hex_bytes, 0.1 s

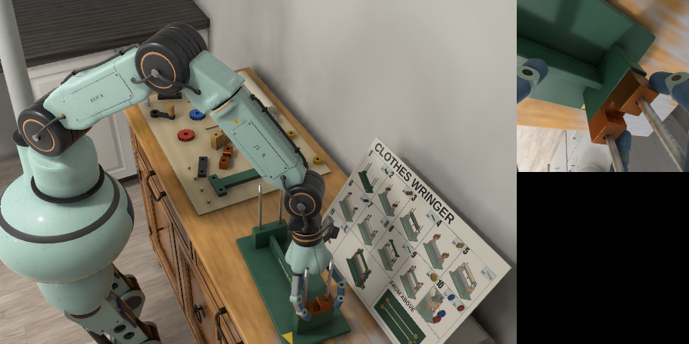R 117 979 696, 10 96 -24, 34 -26 -90, 95, tips 0 -62 147, 41 33 147, -29 43 144. Base. Camera 1061, 0 67 74, 100 -1 0

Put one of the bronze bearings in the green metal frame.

80080080080080080061D80080080081C80A8087617D381A8027FB7FF
